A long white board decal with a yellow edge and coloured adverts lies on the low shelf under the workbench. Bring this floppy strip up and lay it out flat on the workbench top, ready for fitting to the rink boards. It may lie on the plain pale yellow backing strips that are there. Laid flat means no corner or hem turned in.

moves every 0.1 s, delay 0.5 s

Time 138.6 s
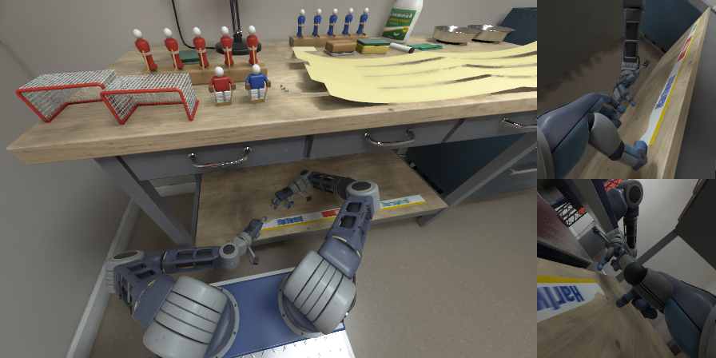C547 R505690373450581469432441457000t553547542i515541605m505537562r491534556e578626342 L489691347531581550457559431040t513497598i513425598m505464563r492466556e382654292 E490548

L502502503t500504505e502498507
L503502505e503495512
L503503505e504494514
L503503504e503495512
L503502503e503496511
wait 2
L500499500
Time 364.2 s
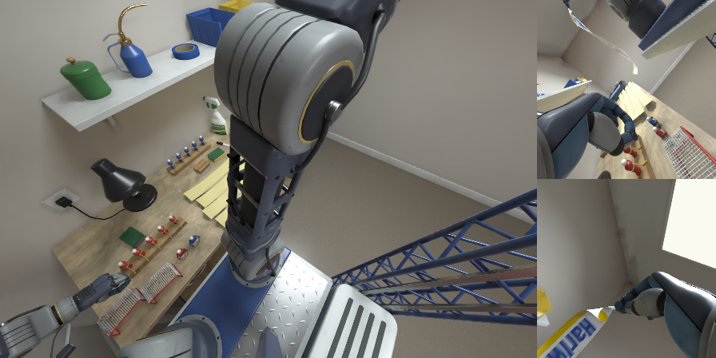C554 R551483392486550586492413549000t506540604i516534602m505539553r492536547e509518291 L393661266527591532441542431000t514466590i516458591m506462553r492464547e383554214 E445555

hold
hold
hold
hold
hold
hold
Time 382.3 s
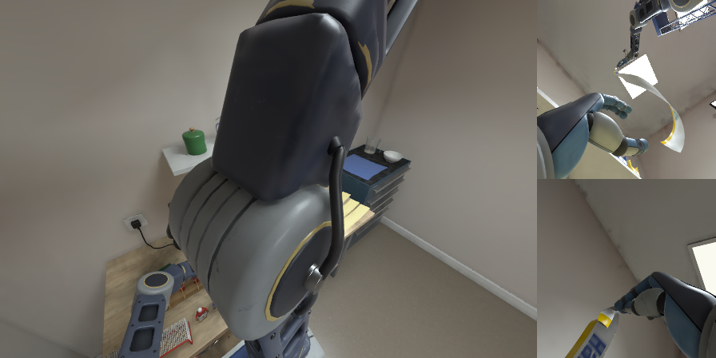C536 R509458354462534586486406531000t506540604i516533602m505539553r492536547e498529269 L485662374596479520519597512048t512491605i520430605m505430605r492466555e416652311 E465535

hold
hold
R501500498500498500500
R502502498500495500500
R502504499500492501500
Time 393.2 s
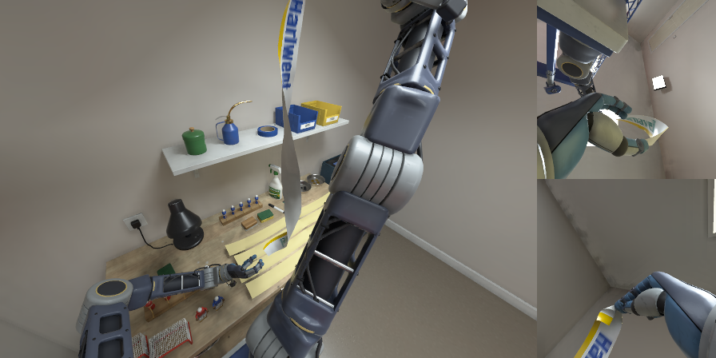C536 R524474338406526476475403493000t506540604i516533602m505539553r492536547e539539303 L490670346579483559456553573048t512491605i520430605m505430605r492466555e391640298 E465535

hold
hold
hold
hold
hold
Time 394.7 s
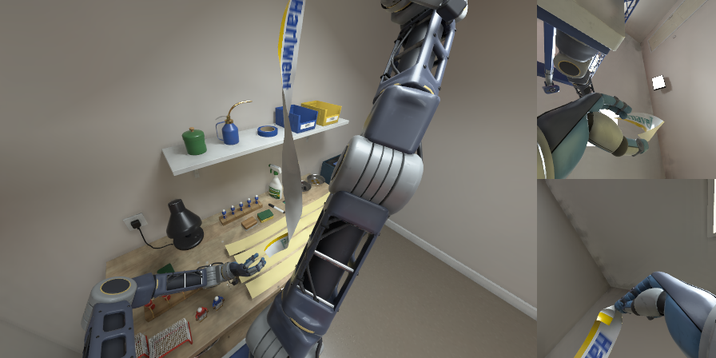C536 R524474338406526477475403493000t506540604i516533602m505539553r492536547e539539303 L493670349579483559457553573048t512491605i520430605m505430605r492466555e394640301 E465535

L507499504
hold
L501499500
hold
hold
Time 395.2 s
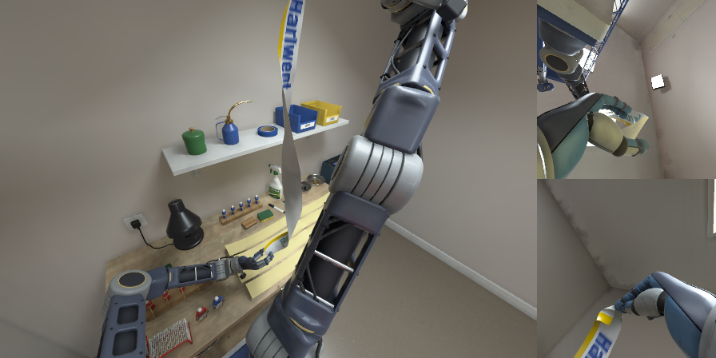C536 R524474338406526477475403493000t506540604i516533602m505539553r492536547e539539303 L501670355579483559457553573048t512491605i520430605m505430605r492466555e401642306 E465535

hold
Lt500494500i500505500m500505500
hold
Li500505500m500505500
Lt500496500i500505500m500505500
Lt500496500i500505500m500505500
Lt500496500i500505500m500505500
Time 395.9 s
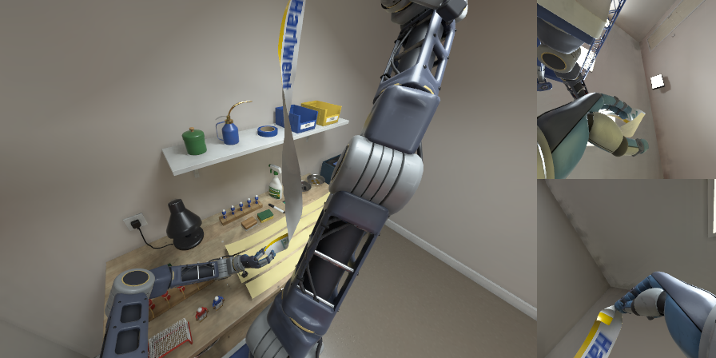C536 R524474338406526477475403493000t506540604i516533602m505539553r492536547e539539303 L502670356579483559456553573044t512489605i520432605m505433605r492466555e402642306 E465535

Lt500496500i500505500m500505500
Lt500495500i500505500m500505500
Lt500495500i500505500m500505500
Lt500495500i500505500m500505500
Lt500495500i500505500m500505500
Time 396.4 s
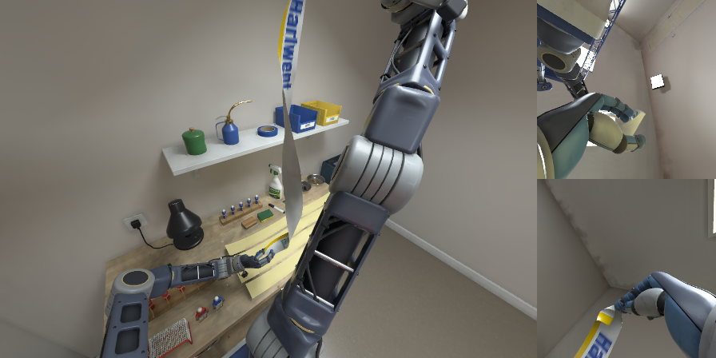C536 R524474338406526477475403493000t506540604i516533602m505539553r492536547e539539303 L502670356579483559456553573031t512483605i520439605m505440605r492466555e402642306 E465535

Lt500495500i500505500m500505500
Lt500495500i500505500m500505500
Lt500495500i500506500m500505500
Lt500494500i500506500m500505500
Lt500494500i500506500m500505500
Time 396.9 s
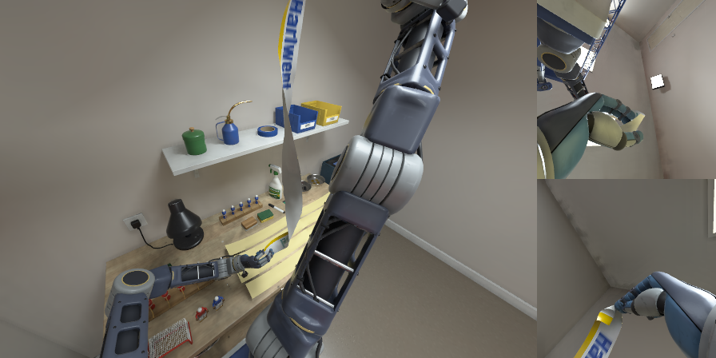C536 R524474338406526477475403493000t506540604i516533602m505539553r492536547e539539303 L502670356579483559456553573017t512476605i520447605m505447605r492466555e402642306 E465535

Lt500494500i500506500m500505500
Lt500494500i500506499m500505500
Lt500493499i500506498m500506499
Lt500492499i500504499m500503499
Lt500491497i498505498m500504497
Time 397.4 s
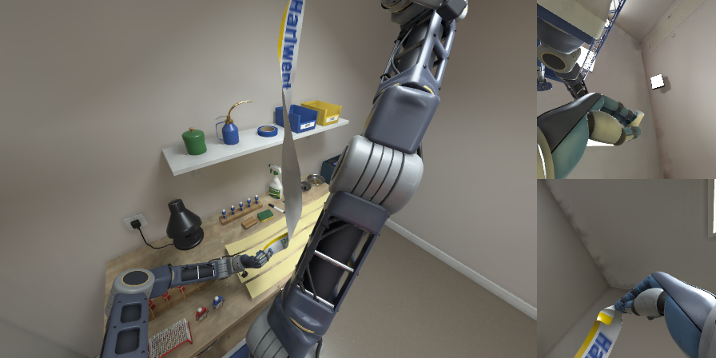C536 R524474338406526477475403493000t506540604i516533602m505539553r492536547e539539303 L502670356579483559456553573001t513468605i520455606m505455606r492466555e402642306 E465535

Lt501486495i497507497m499506496r500500497
Lt501482494i497509496m499510495
Lm499509496
Lr500500498
Lr500500498
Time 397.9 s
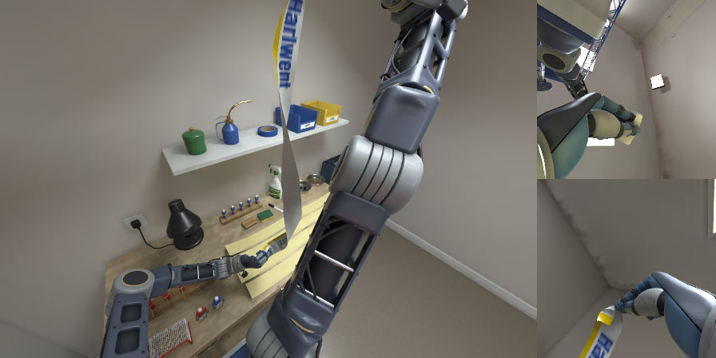C536 R524474338406526477475403493000t506540604i516533602m505539553r492536547e539539303 L502670356579483559456553573000t513466606i521458605m506457607r492466555e402642306 E465535

Lr500500498
Lr500500498
Lr500500498
Lr500500498
Lr500499498
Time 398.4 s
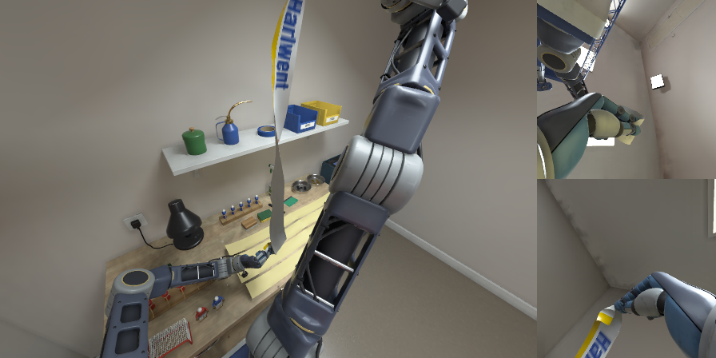C536 R524474338406526477475403493000t506540604i516533602m505539553r492536547e539539303 L502670356579483559456553573000t513467606i522461604m505458606r492466552e402642306 E465535

hold
Lr500499499
Lr500499499
hold
hold
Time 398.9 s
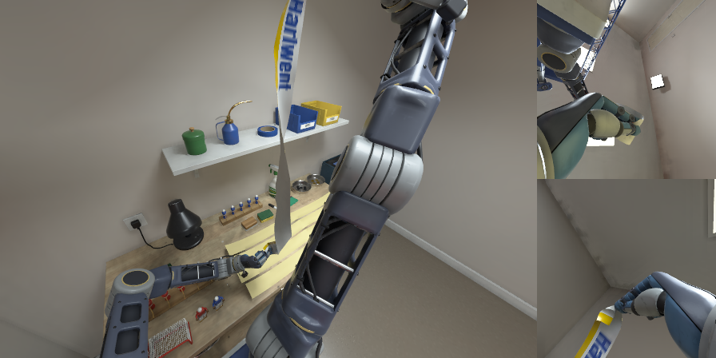C536 R524474338406526477475403493000t506540604i516533602m505539553r492536547e539539303 L502670356579483559456553573000t513467606i522461604m505458606r492466549e402642306 E465535

hold
hold
hold
hold
hold
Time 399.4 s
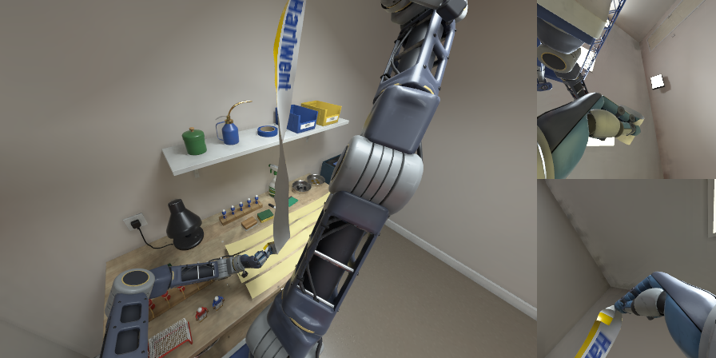C536 R524474338406526477475403493000t506540604i516533602m505539553r492536547e539539303 L502670356579483559456553573000t513467606i522461604m505458606r492464547e402642306 E465535

hold
hold
hold
hold
R502499500500503500500 L499499498498500499500
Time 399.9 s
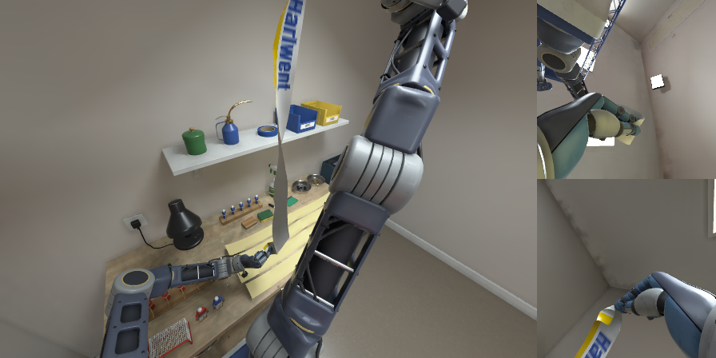C536 R524474338406526477475403493000t506540604i516533602m505539553r492536547e539539303 L502670356579483559456553573000t513467606i522461604m505458606r492464547e402642306 E465535

R505499503499505499500 L498499497496500499500
R508499506499508499500 L497499496493500498500
R511500510500511499500 L495499495490500496500
R514501512500514498500 L494499493487501495500e491505491
R517502515499516498500 L492499493486501495500e490505490
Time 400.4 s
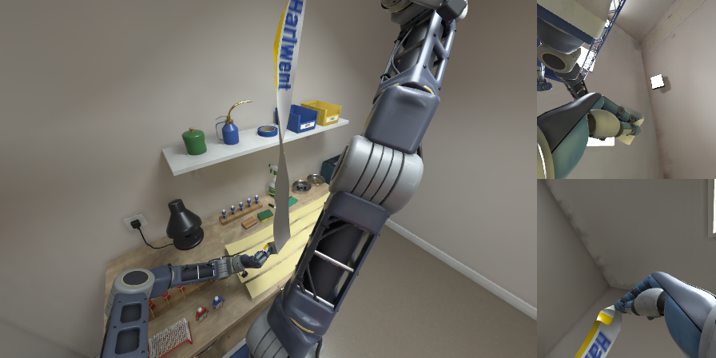C536 R525474338406526479475403494000t506540604i516533602m505539553r492536547e539539303 L501670356579484560457555572000t513467606i522461604m505458606r492464547e402642306 E465535

R518503516499518498500 L492498493485501495500
R518504516499518497500 L492498493484501495500
R518505516500518497500 L492498493484501494500
R519506517500517498500 L492499494485500494500
R519505516499517498500 L492499493485500495500
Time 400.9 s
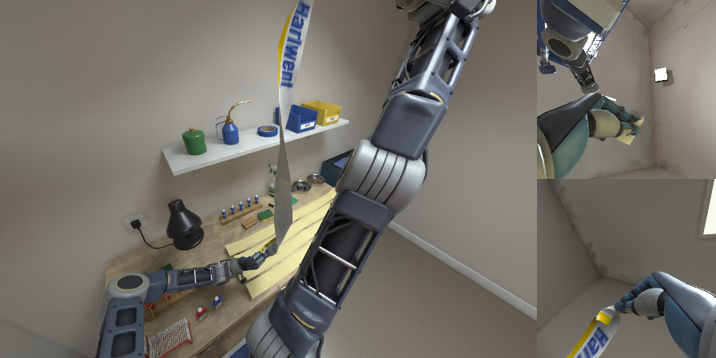C536 R531474345404528498472404501000t506540604i516533602m505539553r492536547e545543306 L499670354578490561461570560000t513467606i522461604m505458606r492464547e398644303 E465535

R520507517499518498500 L492498493485501495500m499508496
R520507518500518497500 L492498493485501494500
R519507517500518497500 L492498493485501494500e490502489
R521509519499518498500 L493499493484501495500
R520509517499518498500 L492498493484500495500
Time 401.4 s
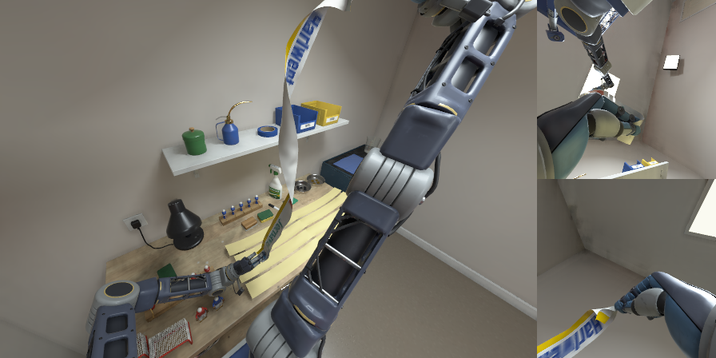C536 R542478357411533532470406514000t506540604i516533602m505539553r492536547e551547307 L494670350579502562470589535000t513467606i522461604m505458606r492464547e393644298 E465535

R521510518499518497500 L492499493485500495500
R521510519499518497500 L492499493485501495500
R522510519499517498500 L492498493487501496500
R522512520499517498500 L492498493489500498500
R523514521498517498500 L492497493493500501500
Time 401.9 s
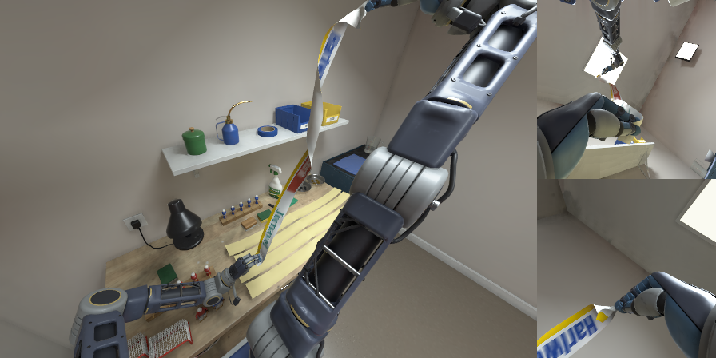C536 R554484369428538558472407525000t506540604i516533602m505539553r492536547e548543300 L489670347580512559480598507000t513467606i521461604m505459606r492464547e387643293 E465535

R525516522497516499500 L492496493495500503500
R527520523497516499500 L492495493496500504500
R528523524497516499500 L492494493497500505500
R528525525497516499500e498499501 L492492492498500505500
R529527526497516499500 L492492492497500505500
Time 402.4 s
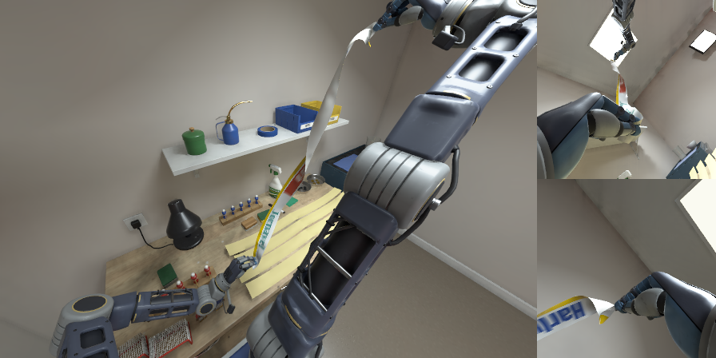C536 R567491381451542576478409536000t506540604i516533602m505539553r492536547e544540298 L485670344581521555482598488000t513467606i521461604m505459606r492464547e382640289 E465535

R529530525497516499500 L492491492497500505500
R526529523497515499500 L493491493497500504500
R517518514498509500500 L496494495
R506506504499504500500 L499498497
L500499499500500501500
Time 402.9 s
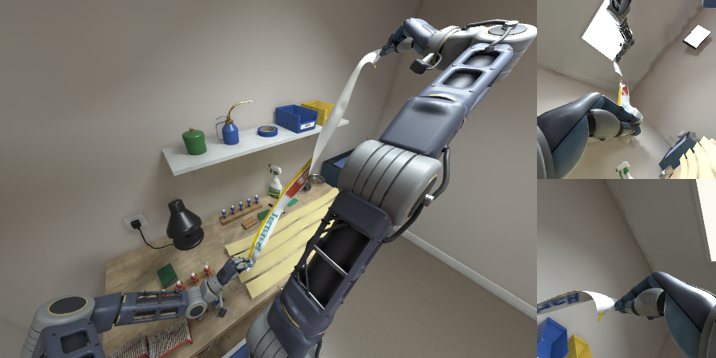C536 R583505395475547585488412546000t506540604i516533602m505539553r492536547e543539299 L480667341578532553474595482000t513467606i522461604m505459606r492464547e377630285 E465535

R500498497 L500499499
hold
hold
hold
hold
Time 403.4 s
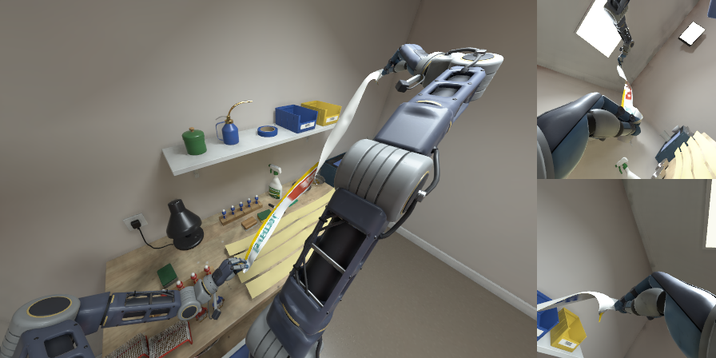C536 R589512401486550586494413549000t506540604i516533602m505539553r492536547e542540301 L478665339577536553471593480000t513467606i522461604m505459606r492464547e375625283 E465535

R511514509499506500500 L497495496499500502500
R523528520498513499500 L494492494497500503500
R526535524497515499500 L493490493497500504500
R525535521497516499500 L493490493497500505500e494479490
R523535519497516499500 L493490493497500505500e495479490
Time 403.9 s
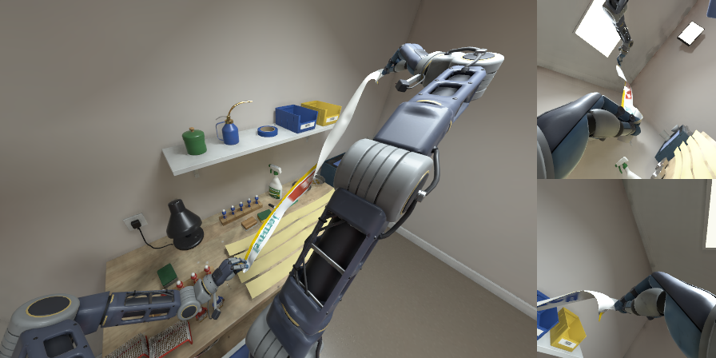C536 R589512401486550586494413549000t506540604i516533602m505539553r492536547e542540301 L478665339577536553471593480000t513467606i522461604m505459606r492464547e375625283 E465535

R521535518497515499500 L494491493497500504500e496481491
R520535516497512500500 L495492493497500504500
R519535515498509500500 L495492493498500503500
R519536514498507501500 L495492494498500502500
R518536514499506501500 L495492494498500502500
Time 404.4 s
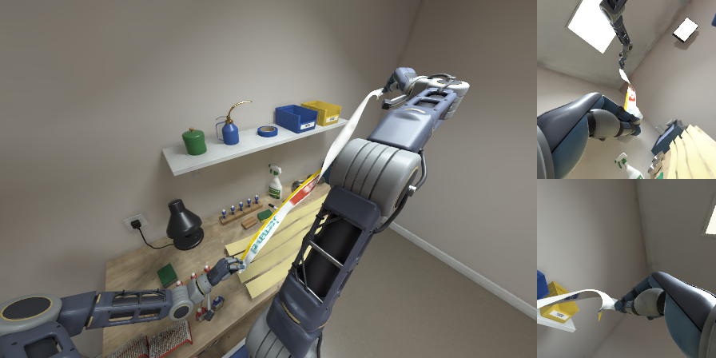C536 R602529412509554584506416554000t506540604i516533602m505539553r492536547e541541305 L475661336574545550463590475000t513467606i522461604m505459606r492464547e372615278 E465535

R518538513499506500500 L494492494498500503500
R518539513499506500500 L495491494499500503500
R517540513499506501500 L495491495499500503500
R516540513499506501500 L495491495498500502500
R515541512498506500500 L496491494498500502500
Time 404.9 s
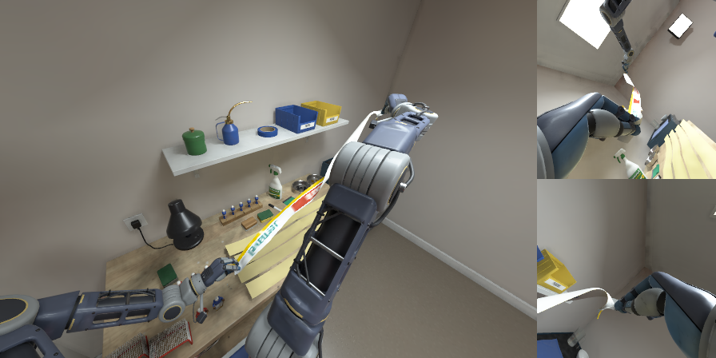C536 R613549421522557579516418555000t506540604i516533602m505539553r492536547e544546312 L471658333571551548459586471000t513467606i522461604m505459606r492464547e371606274 E465535

R515542511498506500500 L496491494498500503500
R515543510499506501500 L496491495498500503500
R514544510499506501500 L496491495499500502500
R513545509499506500500 L496491495499500502500
R512546509499506500500 L496491495498500503500
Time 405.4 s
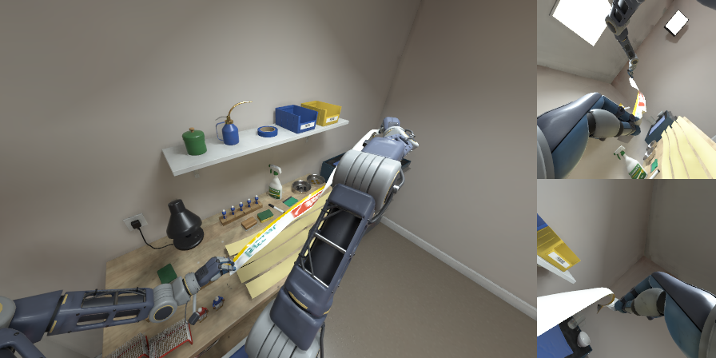C536 R622572428530560574523420555000t506540604i516533602m505539553r492536547e549554320 L469653331569556547454583468000t513467606i522461604m505459606r492464547e371596270 E465535

R511547508499506501500 L496491495498500503500
R509546507499506501500 L496491496498500502500
R508540505499506500500 L497492496499500502500
R507534504499505500500 L498493497499500502500
R505526502499503500500 L499494497
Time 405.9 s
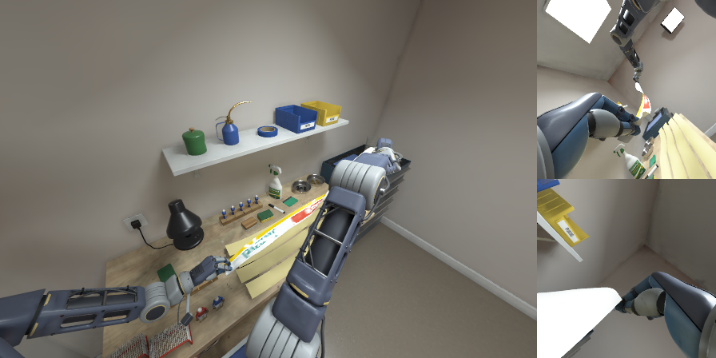C536 R630597434537562569529422555000t506540604i516533602m505539553r492536547e552566331 L466649329566561545450579465000t513467606i522461604m505459606r492464547e373587266 E465535

R503518501499502500500 L499496498
R502508499
hold
R500499498 L500499498
hold
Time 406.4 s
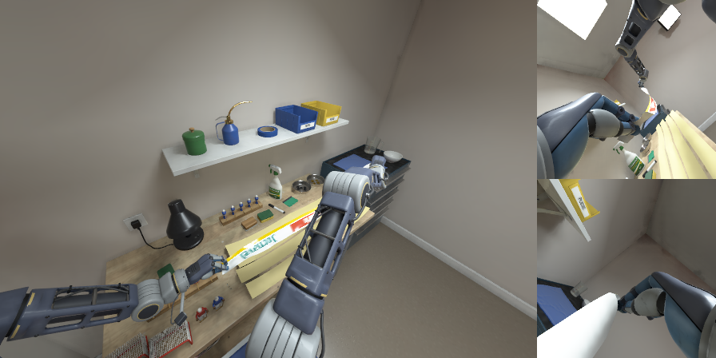C536 R634618437542564564535423553000t506540604i516533602m505539553r492536547e553578339 L464646327563564543447577463000t513467606i522461604m505459606r492464547e375580263 E465535

hold
hold
R500498499 L501499499
hold
hold
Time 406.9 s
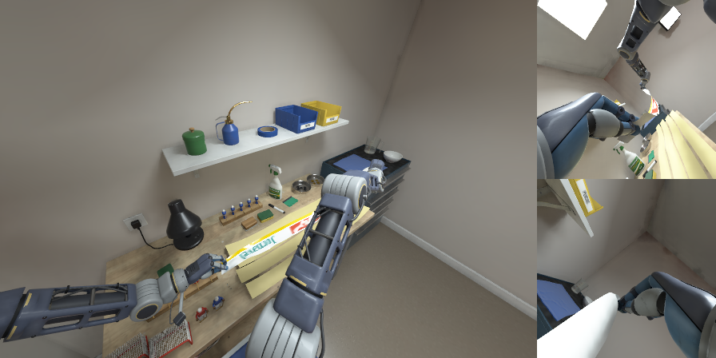C536 R634620437543564564535423553000t506540604i516533602m505539553r492536547e553579340 L464645327564564543447577464000t513467606i522461604m505459606r492464547e375579262 E465535

R500499499
hold
hold
hold
hold
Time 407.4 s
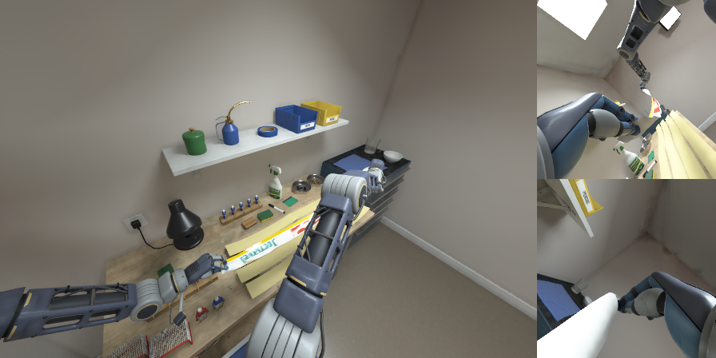C536 R634620437543564564535423553000t506540604i516533602m505539553r492536547e553579340 L464645327564564543447577464000t513467606i522461604m505459606r492464547e375579262 E465535

E488508
E466523
E445537
E440540
E456529
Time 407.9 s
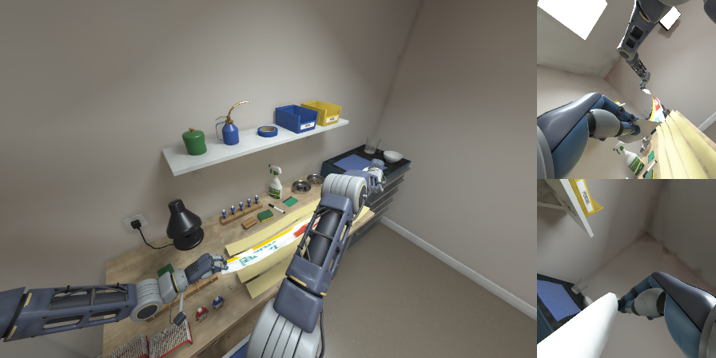C536 R634620437543564564535423553000t506540604i516533602m505539553r492536547e553579340 L464645327564564543447577464000t513467606i522461604m505459606r492464547e375579262 E465535

hold
hold
hold
hold
hold
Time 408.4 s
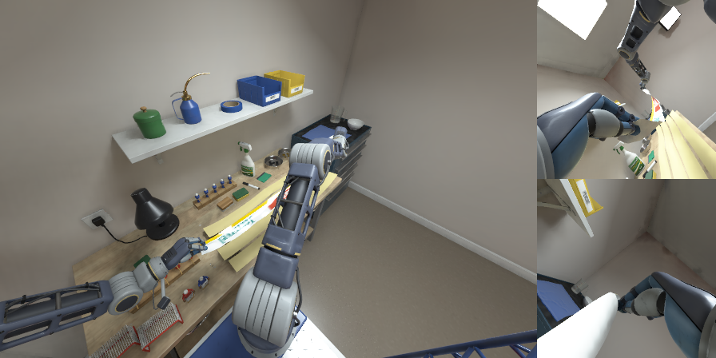C542 R590617465530564571524423559000t506540604i516533602m505539553r492536547e529577355 L444642325554564555456577454000t513467606i522461604m505459606r492464547e369576244 E452544

hold
hold
hold
hold
hold
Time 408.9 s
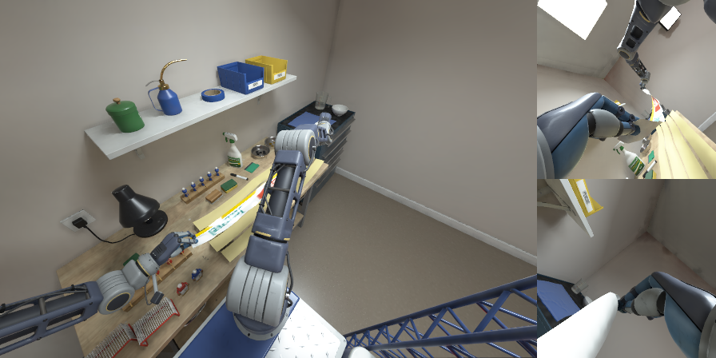C546 R574618468524564573520423561000t506540604i516533602m505539553r492536547e522578353 L440643317550564559459577451000t513467606i522461604m505459606r492464547e372577230 E450545

hold
hold
hold
hold
hold
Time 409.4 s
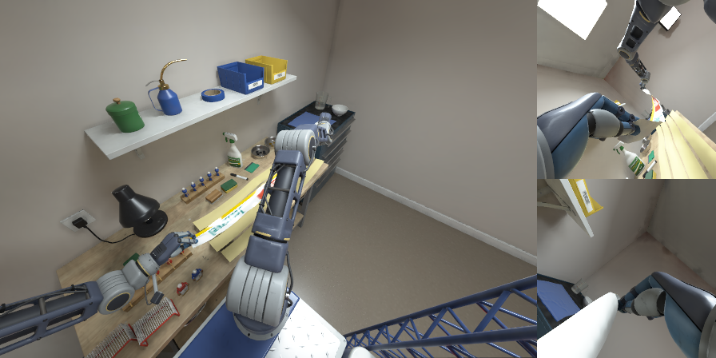C546 R574618468524564573520423561000t506540604i516533602m505539553r492536547e522578353 L440643317550564559459577451000t513467606i522461604m505459606r492464547e372577230 E450545

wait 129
R500500498500499499500 L500500498499500501500
R499502498499498496500 L500502498
R499504497499496493500 L500503499
R497506496498495492500 L500505499
R497508495498494490500 L500506498
R496509495498492487500 L499507498499500501500
R496510495497492486500 L499508498
R496509494497492487500 L499508498
R495510494497492487500 L499508498
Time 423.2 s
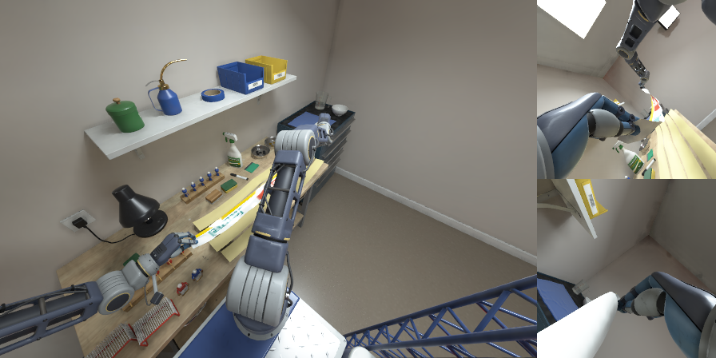C546 R574620468526563573511423563000t506541604i516533602m505539553r492536547e522578353 L440645317549565558459576450000t513467606i522461604m505459606r492464547e372578231 E450545

R496510494497492486500 L499508498499500501500
R495510495497492486500 L500508498
R495510495497492487500 L500507498499500501500
R495510495497491487500 L499507498
R496509494497491487500 L499508498499500501500
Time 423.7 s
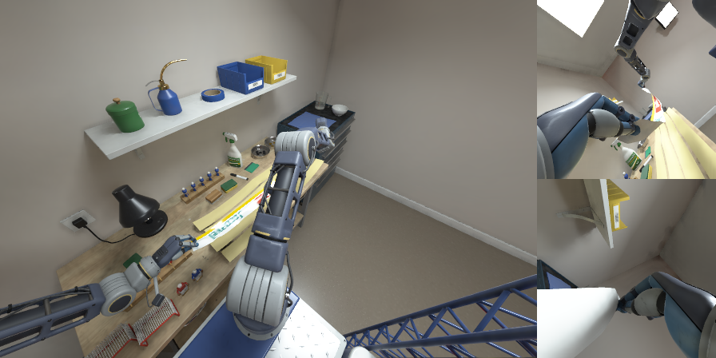C546 R571626465531560574482428567000t506541604i516533602m505539553r492536547e522579354 L439650316549566558458575449000t513467606i522461604m505459606r492464547e370581231 E450545

R496510494497492487500 L500508498
R496510494497492486500 L499508498
R496510494497492486500 L499508498499500501500
R496510495497492487500 L499508498
R496510495497492487500 L499508498
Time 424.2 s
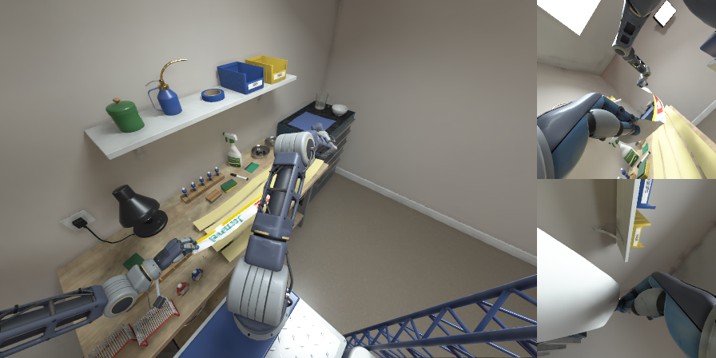C546 R568631464534557575457438566000t506541603i516533602m505539553r492536547e522582355 L439654316548567557457574448000t513467606i522461604m505459606r492464547e369584232 E450545

R495509495497492486500 L499507499499500501500
R495510494497492486500 L500507499
R496510494497492487500 L500508498
R497510494497492487500 L499508497
R496509495498492487500 L499507498499500501500
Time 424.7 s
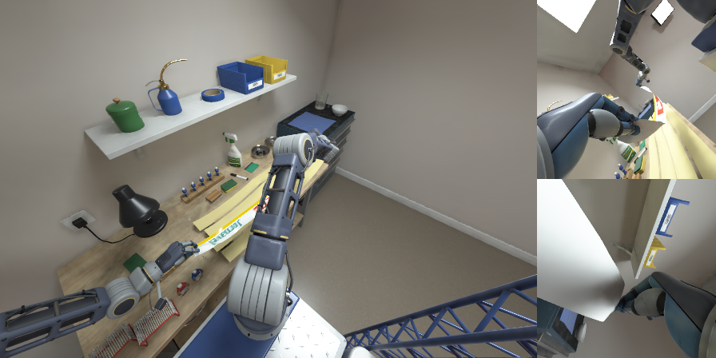C546 R566637461536552577434456561000t506541603i516533602m505539553r492536547e521584356 L438659315547569556456573447000t513467606i522461604m505459606r492464547e368587233 E450545

R496508496498493488500 L500506499
R497507496498494490500 L500505499
R498505496498496493500 L499504498
R499503497499497495500 L500503498
hold
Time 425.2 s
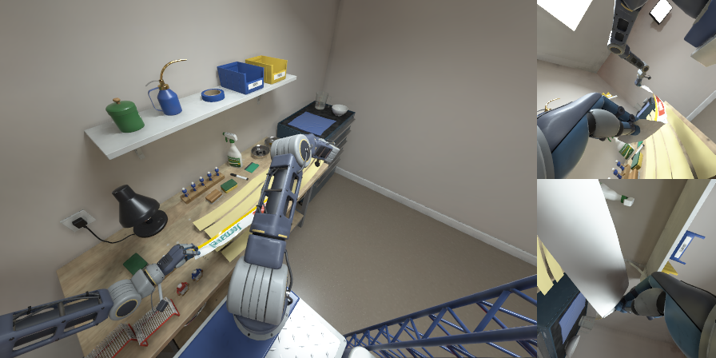C546 R563642459537547580417478551000t506541603i516533602m505539553r492536547e519586358 L437663315546570555455572446000t513467606i522461604m505459606r492464547e367590234 E450545

hold
hold
hold
hold
hold
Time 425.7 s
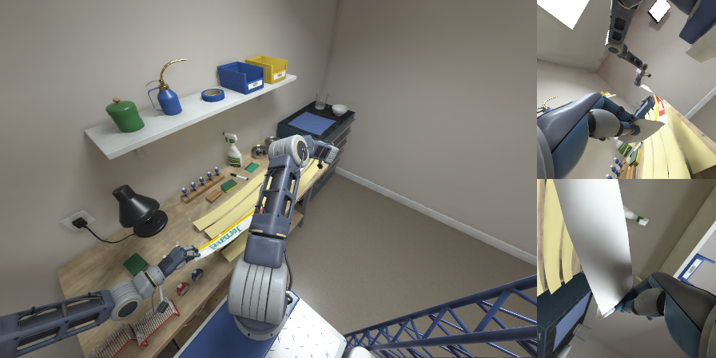C546 R562646458537544582410493544000t506541603i516533602m505539553r492536547e518587358 L437666315546571554455571446000t513467606i522461604m505459606r492464547e367592235 E450545

hold
hold
hold
hold
R501500498500499498500
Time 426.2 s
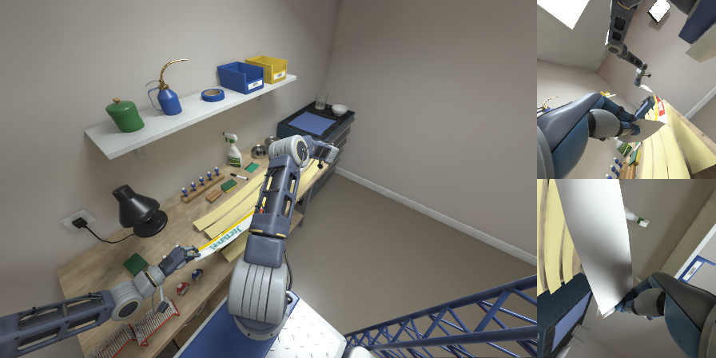C546 R562646458537544582411492544000t506541603i516533602m505539553r492536547e518587358 L437666315546571554455571446000t513467606i522461604m505459606r492464547e367592235 E450545

R501500499500498495500
R500500499500497492500
R500501499501496490500
R501502499501495487500
R501502500501494485500
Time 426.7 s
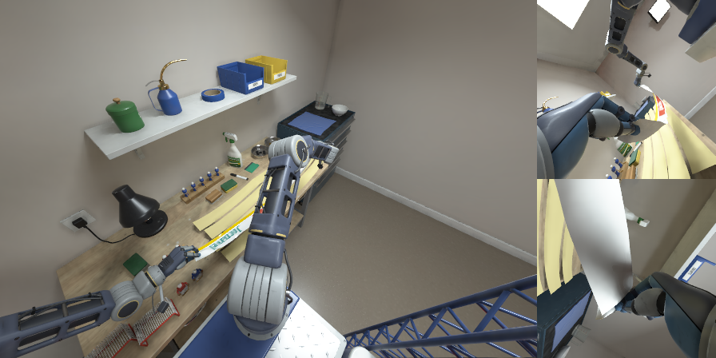C546 R562646458537544582410493544000t506541603i516533602m505539553r492536547e518587358 L437666315546571554455571446000t513467606i522461604m505459606r492464547e367592235 E450545

R501501500501494484500
R502502499501494484500
R501502499501494484500
R501502499501494484500
R501502499501494485500
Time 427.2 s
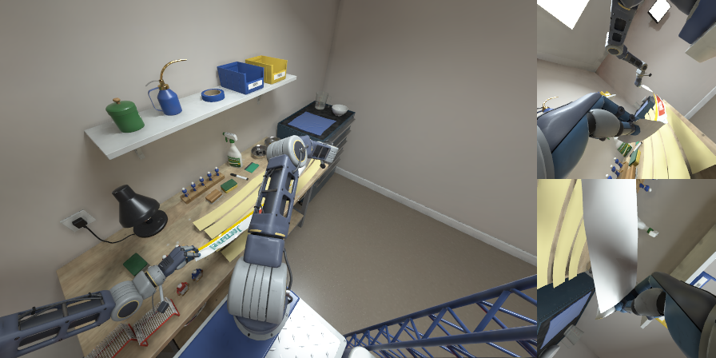C546 R562647458538534586408515535000t506541603i516533602m505539553r492536547e516589359 L437666315546571554455571446000t513467606i522461604m505459606r492464547e367592235 E450545

R502502499501494484500
R501502500501493484500
R501502500501493485500
R502502499501492485500
R502501499501492485500
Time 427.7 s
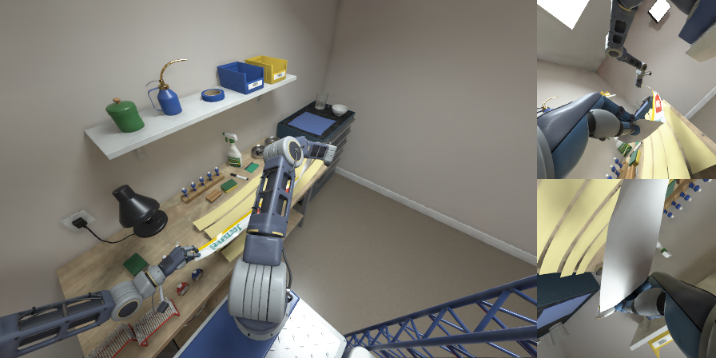C546 R562648458536521591412541525000t506541603i516533602m505539553r492536547e514590360 L437666315546571554455571446000t513467606i522461604m505459606r492464547e367592235 E450545

R502501500501492485500
R501502500501492485500
R502502500501491485500
R502501500501491485500
R503501499502492485500
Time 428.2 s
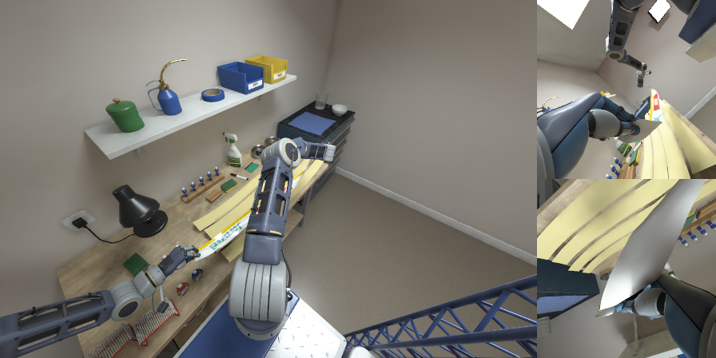C546 R563649459528511595424563515000t507541603i516533602m505539553r492536547e512593362 L437666315546571554455571446000t513467606i522461604m505459606r492464547e367592235 E450545

R502502500502492486500
R502502500501493487500
R501501499501494489500
R501500499501496492500
R501499499500497495500
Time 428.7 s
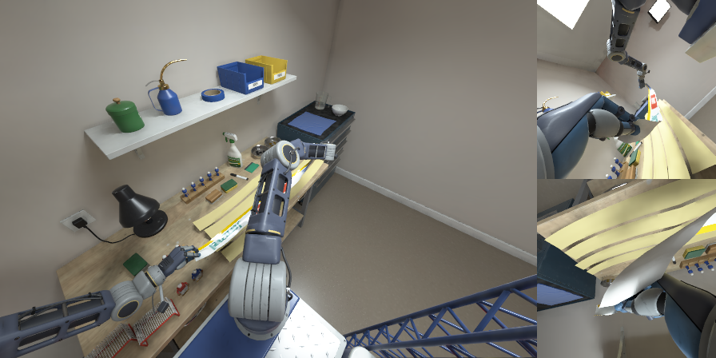C546 R563650460514502599444583506000t507541603i516533602m505539553r492536547e512596362 L437666315546571554455571446000t513466606i522461604m505459606r492464547e367592235 E450545

R501499499
R501499499500500499500
hold
hold
hold
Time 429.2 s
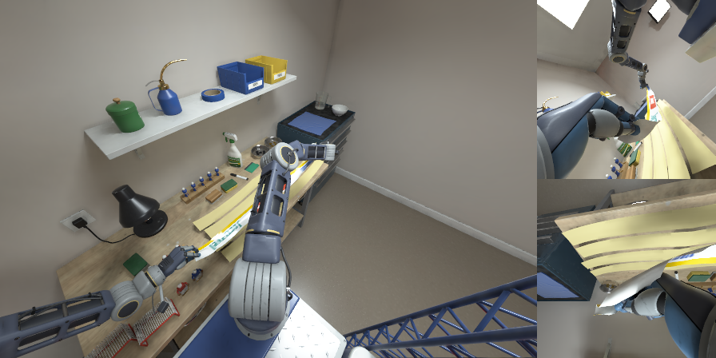C546 R563651460505500600457590502000t507541603i516533602m505539553r492536547e512598363 L437666315546571554455571446000t513466606i522461604m505459606r492464547e367592235 E450545

R500499499
hold
hold
hold
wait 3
R500501498 L500504498499500501500
